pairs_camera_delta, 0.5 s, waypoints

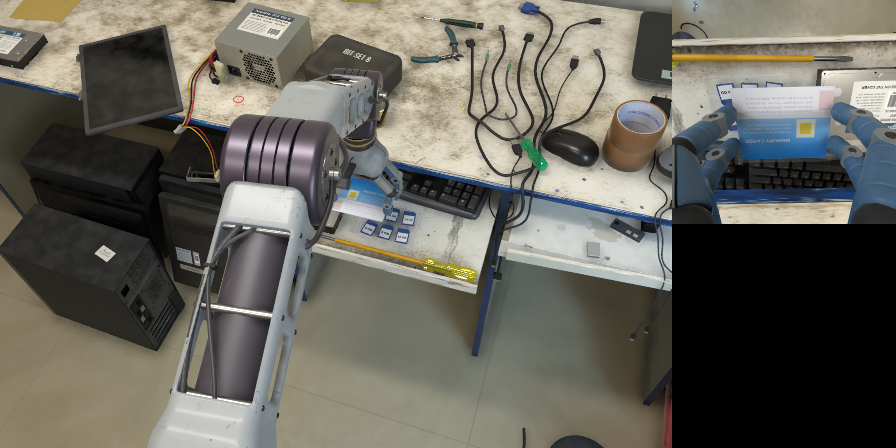R 51 -55 1220, 8 58 81, -94 -23 26, 88, tips 18 -52 147, 18 53 147, -18 53 147, -18 -54 147. Camera 1038, -9 -58 -81

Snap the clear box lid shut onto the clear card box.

position x=+44 y=+12 z=-7 rotation rx=+0.0 ry=+0.1 rz=-0.1 grip=-15 thumb thumb_x=+0 thumb_y=+16 thumb_z=+0 index index_x=+0 index_y=-26 index_z=-1 middle middle_x=+0 middle_y=-26 middle_z=-1 ring ring_x=+0 ring_y=+27 ring_z=-1
